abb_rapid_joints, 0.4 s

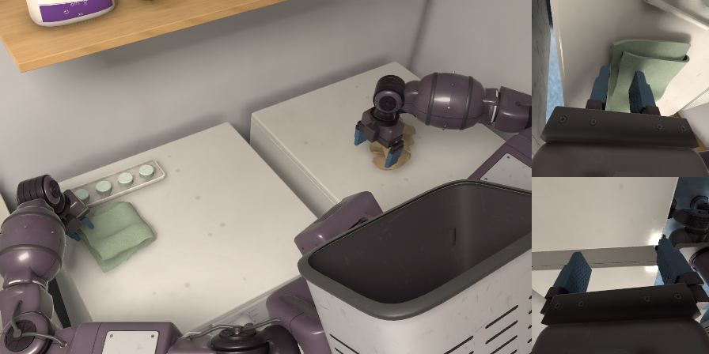R joints 93 108 -59 123 104 -84 -56, 568 -388 150, 0 0 -100, -99 -12 0, 94. L joints 80 66 -39 78 94 -84 -147, 793 315 40, 6 -39 -92, 12 -91 39, 30. Torso joints 114. Camera -180 498 1123, 58 -42 -70, -55 -83 5
T_ROB_R: MoveAbsJ [93.0,107.9,-59.3,123.3,104.2,-84.2,-55.8], vmax, fine, tool0;
T_ROB_R: g_MoveTo 93.9;
T_ROB_L: MoveAbsJ [79.9,65.9,-38.8,78.0,94.2,-83.9,-146.8], vmax, fine, tool0;
T_ROB_L: g_MoveTo 30.2;
Set_torso [114.5];

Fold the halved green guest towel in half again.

T_ROB_L: MoveAbsJ [86.2,67.5,-42.5,79.5,88.8,-92.1,-142.8], vmax, fine, tool0;
T_ROB_L: g_MoveTo 36.4;
